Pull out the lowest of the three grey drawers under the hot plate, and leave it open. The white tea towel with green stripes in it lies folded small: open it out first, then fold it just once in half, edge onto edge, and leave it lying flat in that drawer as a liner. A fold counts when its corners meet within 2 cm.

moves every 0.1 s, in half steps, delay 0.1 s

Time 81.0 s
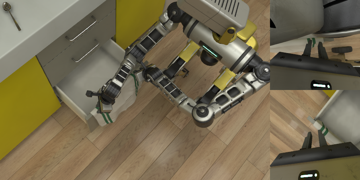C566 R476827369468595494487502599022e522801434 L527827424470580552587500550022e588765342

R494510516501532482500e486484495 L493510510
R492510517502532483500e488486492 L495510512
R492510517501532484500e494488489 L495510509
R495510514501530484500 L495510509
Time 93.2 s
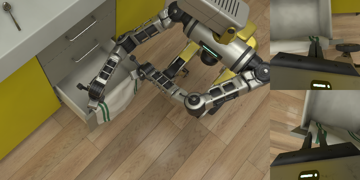C566 R469840380487599503523500597027e510791442 L523840427477589539587501550002e582769356

R501498499
R505488494
R511478488
R520482478
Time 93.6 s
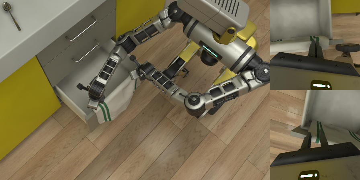C566 R470839380487599503523500597027e510791442 L523840427477589539587501550002e582769356

R524490471
R516496480
R505500494
hold
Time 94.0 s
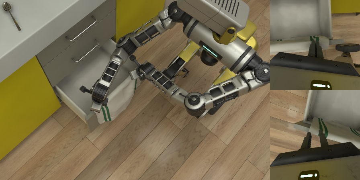C566 R474837375487599503523500597027e511791439 L523840428477589539587501550002e582769356

hold
R506508500499500501500
R513516501
R511520500
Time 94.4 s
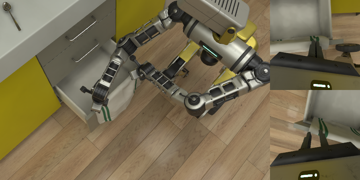C566 R474837375486599503523500597027e511792439 L523840428477589539587501550002e582769356

R506518500
R500512500
hold
hold
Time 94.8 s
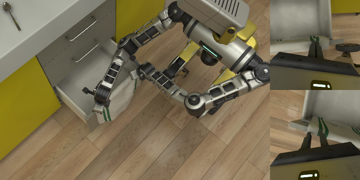C566 R476841375486599503523500597027e512793440 L523840428477589539587501550002e582769356

R500500500
hold
R500502500
R500506500
